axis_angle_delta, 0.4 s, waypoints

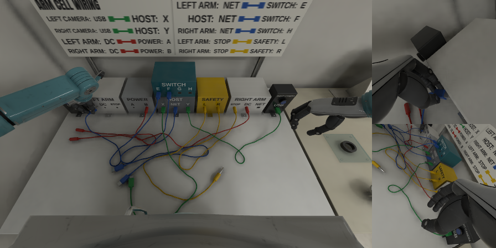R 370 -359 174, 0 0 -100, 64 77 0, 28, tips 16 25 124, 24 68 125, 7 69 125. L 541 421 57, 14 -2 -99, -9 -100 0, 5, tips 4 -33 123, 25 -48 124, 5 -57 127. Base. Head 0 55. Camera 124 0 547, 57 0 -82, 0 -100 0

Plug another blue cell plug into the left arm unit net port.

right position: 0.0 0.0 0.0; gripper: 2.7; thumb: 0.0 0.0 0.0; index: 0.0 0.0 0.0; middle: 0.0 0.0 0.0
left position: 1.3 0.0 0.0; rotation: 0.00 0.02 1.00 2.2; gripper: 0.0; thumb: 1.4 -3.5 -1.6; index: -0.6 1.3 -0.6; middle: 0.0 2.0 -1.1
base: 0.0 0.0 0.0
